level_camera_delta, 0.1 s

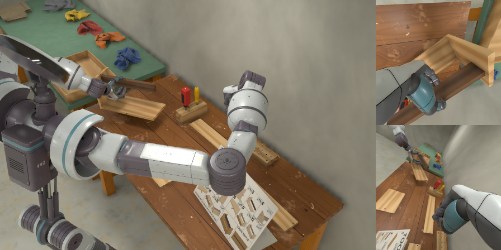R 174 1066 1306, 0 100 -1, -36 1 93, 0, tips 14 51 149, 31 56 153, 5 65 155. L -397 1239 1781, 44 -1 90, -5 -100 2, 43, tips 23 -26 153, 29 -90 154, 6 -89 154. Base. Camera 1500, -1 66 75, 100 1 0

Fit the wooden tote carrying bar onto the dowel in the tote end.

R500499499500500500500t500500500i501504501m500498499 L504514488503508504485t504452482i500533489m501519493 B500500500
